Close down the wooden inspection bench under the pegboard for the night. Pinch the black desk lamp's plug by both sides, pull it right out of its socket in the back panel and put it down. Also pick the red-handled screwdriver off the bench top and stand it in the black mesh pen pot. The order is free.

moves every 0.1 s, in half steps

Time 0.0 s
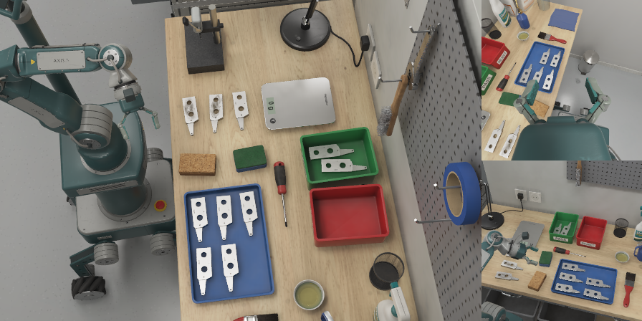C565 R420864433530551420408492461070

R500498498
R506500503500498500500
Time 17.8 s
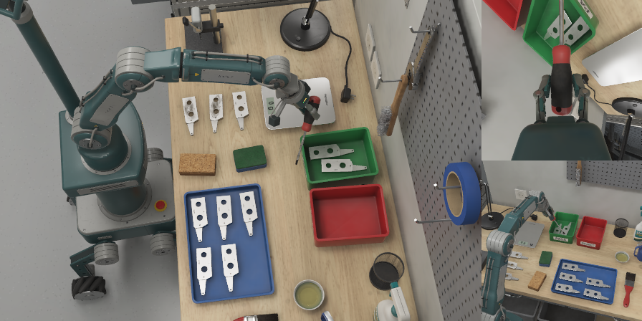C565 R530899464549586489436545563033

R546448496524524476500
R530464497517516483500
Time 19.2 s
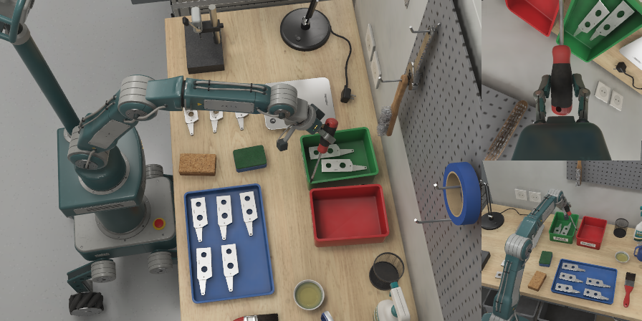C565 R538891438560580492455542578033

B496479496
B499493498
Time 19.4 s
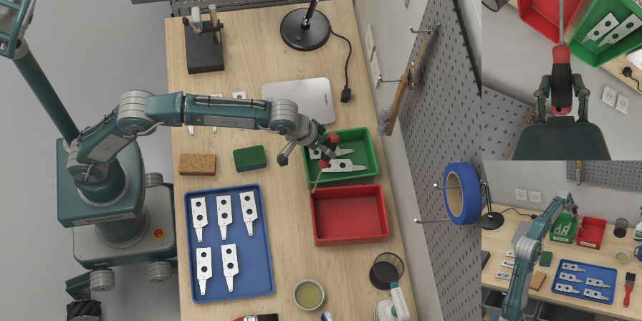C565 R538892430560580492455542579033

R495494516 B501490497
B503475495
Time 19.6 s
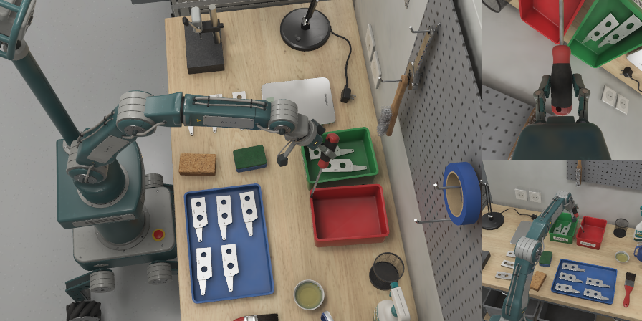C565 R538891431560580491455543579033

B504456493
B504444491
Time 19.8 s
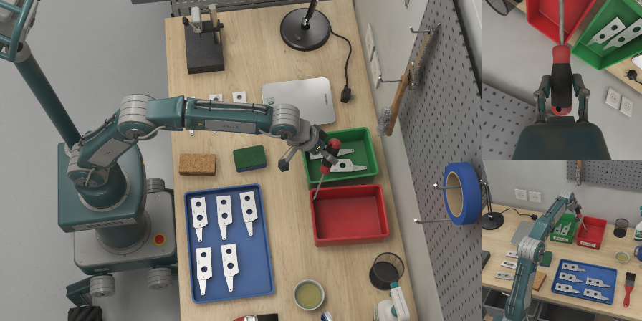C565 R540891423560580489456543579033

B504441491
B504445491
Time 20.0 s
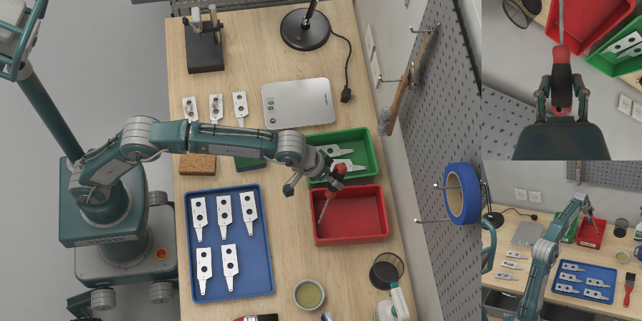C565 R542891404559580489457542580033

B504455492
B503469494
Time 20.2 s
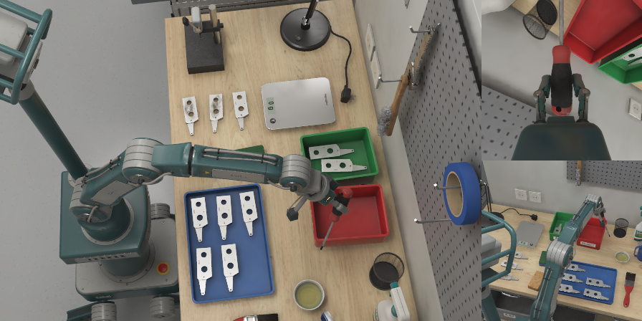C565 R544892390559580489458542581033

B502485497
hold
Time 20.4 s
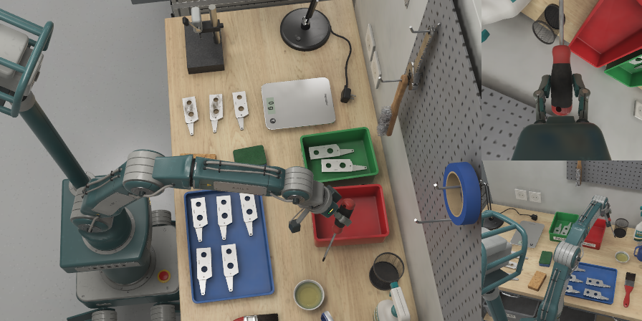C565 R545892385559580489459542581033

hold
hold
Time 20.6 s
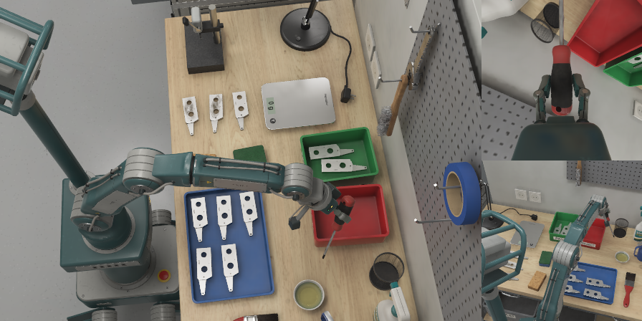C565 R545891388559580488459543581033

hold
hold
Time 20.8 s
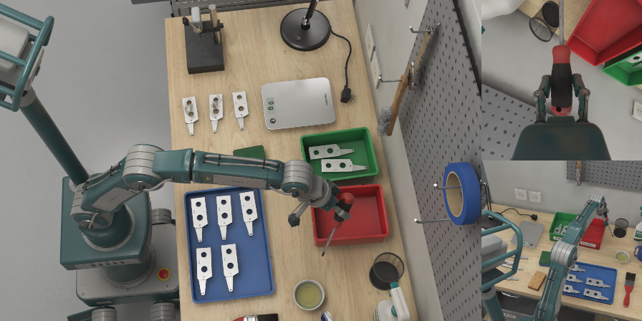C565 R545891388559580488459543580033

hold
hold
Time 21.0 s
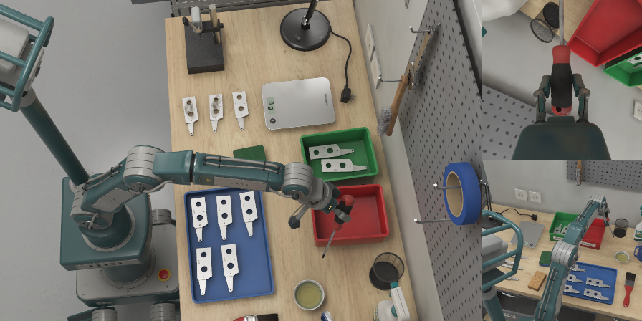C565 R545891387559580488459543581033

hold
hold
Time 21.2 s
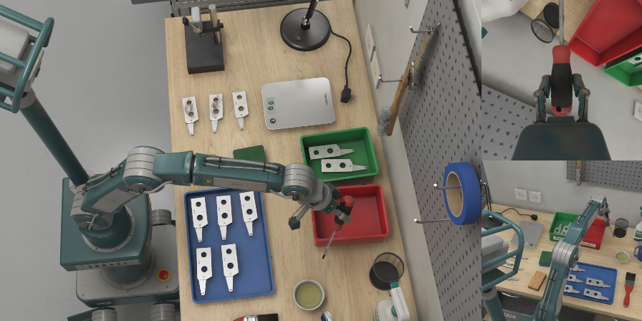C565 R545891387559580488459542581033

R510494497501500494500
R526492496503500486500
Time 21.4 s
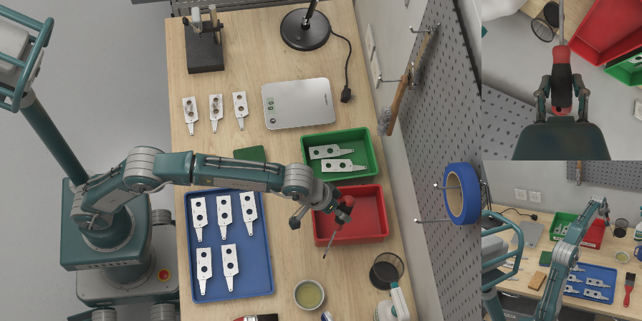C565 R546891387561579489460543581033

R551488490506500475500
R573486486507500463500
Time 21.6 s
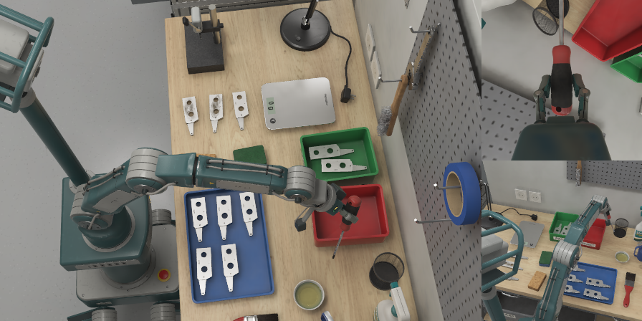C565 R552890386567573490463545582033

R591488484508500455500
R597492486510498451500
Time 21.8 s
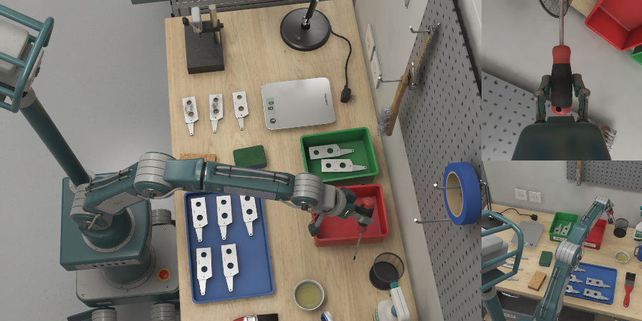C565 R561889384578562492471548583033

R587516485509498461500
R569540482504500476500
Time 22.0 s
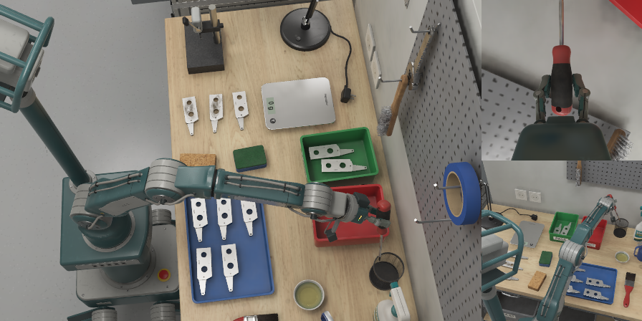C565 R571890382586550494477549584033

R538558481
R512566481502500496500
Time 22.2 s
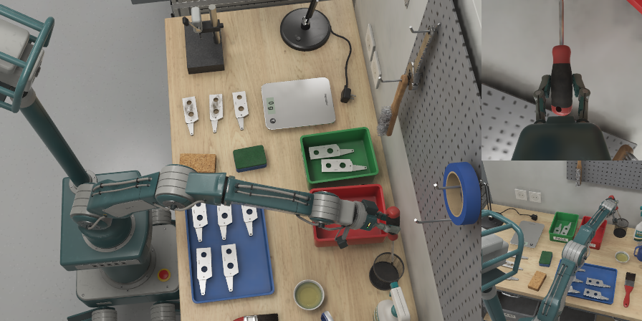C565 R577897380588546494480550584033

R500570480
R500570480
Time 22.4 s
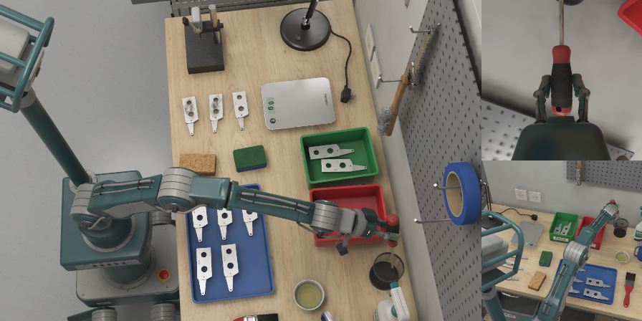C565 R577905378589546494480549585033

R500556482
R499546484
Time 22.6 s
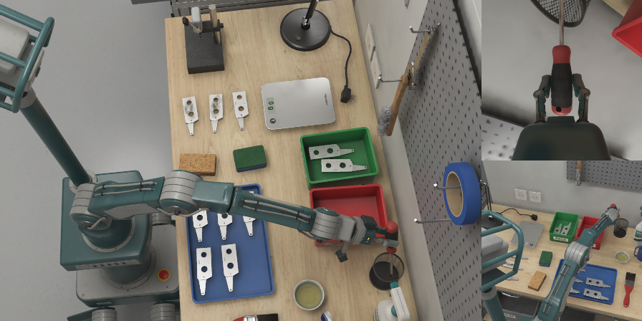C565 R577912375589546494480549585033

R497532490
R497522494
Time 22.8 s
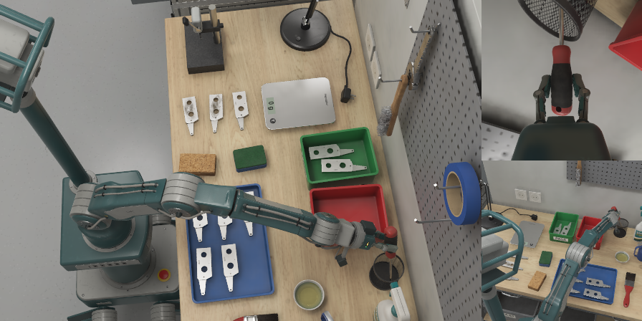C565 R577916374589546494480549585033

hold
R498500498
